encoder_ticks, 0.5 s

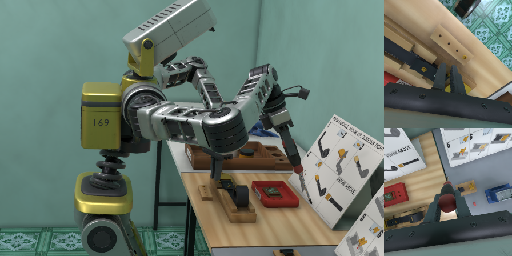R joints 105 63 -82 123 -96 93 -116, 432 -245 1096, 44 -2 -90, -8 -100 -1, 28. L joints 98 46 -120 127 -100 68 -72, 325 164 866, 0 0 -100, -43 90 0, 11. Torso joints 412. Base. Camera -74 -1634 1528, 16 95 -26, 99 -15 6
3244,2765,1116,3451,957,3101,730,28,3167,2567,683,3498,907,2819,1229,11,412,0,0,2048

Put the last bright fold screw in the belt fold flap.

3242,2766,1116,3453,955,3099,731,18,3124,2653,682,3565,834,2837,1791,11,413,0,0,2048
